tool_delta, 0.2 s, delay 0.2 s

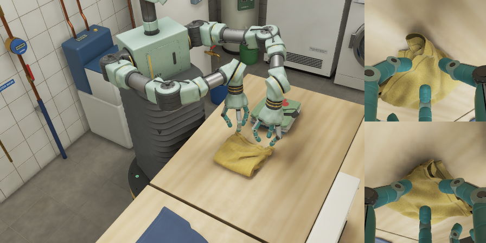R 131 1013 1118, 1 97 -24, 91 -11 -41, 42, tips 0 -29 146, 25 15 146, -25 14 147. L 237 1013 1027, -13 98 -14, 52 -5 -85, 42, tips 0 29 147, 25 -14 147, -25 -15 146. Base. Camera 1900, -6 65 75, 100 9 0

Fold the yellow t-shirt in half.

R496507508500506512501t500500500i500500500m500501500 L493494507502506471501t500500500i500500500m500500500 B500500500
